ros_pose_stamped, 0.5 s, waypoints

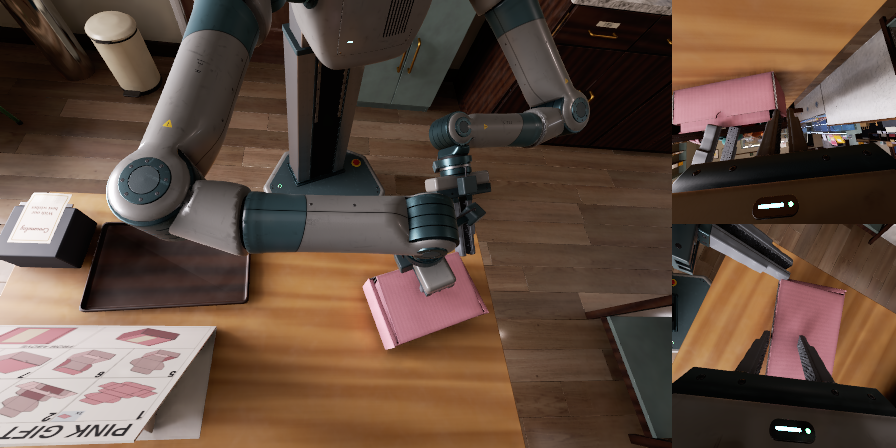R 614 -106 900, 8 30 -95, 99 -9 6, 52. L 606 25 889, 86 -16 -48, 18 98 0, 12. Base. Camera 683 -393 1482, -36 26 -90, 40 91 11
right_pose: {position: {x: 0.6136, y: -0.1059, z: 0.8995}, orientation: {x: -0.727, y: -0.668, z: -0.134, w: 0.085}}
right_gripper: {position: 0.0522}
left_pose: {position: {x: 0.6059, y: 0.0248, z: 0.8891}, orientation: {x: 0.075, y: 0.858, z: -0.047, w: 0.506}}
left_gripper: {position: 0.0115}
base: {forward: 0.0000, left: 0.0000, turn_left: 0.000}

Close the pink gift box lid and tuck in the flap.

right_pose: {position: {x: 0.6126, y: -0.1055, z: 0.8891}, orientation: {x: -0.732, y: -0.662, z: -0.104, w: 0.122}}
right_gripper: {position: 0.0520}
left_pose: {position: {x: 0.6062, y: 0.0245, z: 0.8883}, orientation: {x: 0.076, y: 0.858, z: -0.048, w: 0.505}}
left_gripper: {position: 0.0117}
